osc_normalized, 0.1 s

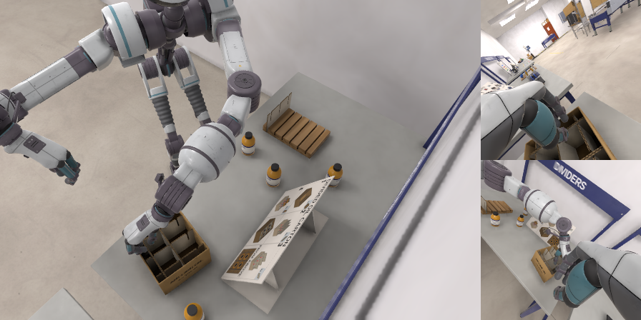R 619 -521 375, -1 -1 -100, 76 64 -1, 14, tips 22 41 153, 34 75 155, 9 75 154. L 812 -403 148, 3 -8 -100, -13 99 -8, 10, tips 21 -38 153, 34 -69 154, 9 -67 155. Base. Camera 1317 -330 1213, -51 27 -82, 46 89 1

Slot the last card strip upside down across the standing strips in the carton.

[0.000, 0.000, 0.000, 0.000, 0.000, 0.000, 0.77, 0.000, 0.000, 0.000, 0.000, 0.000, 0.000, 0.000, 0.000, 0.000, 0.001, 0.000, 0.033, 0.000, 0.000, 0.000, 0.84, 0.000, 0.000, 0.000, 0.000, 0.000, 0.000, 0.000, 0.000, 0.000, 0.000, 0.000, 0.000]
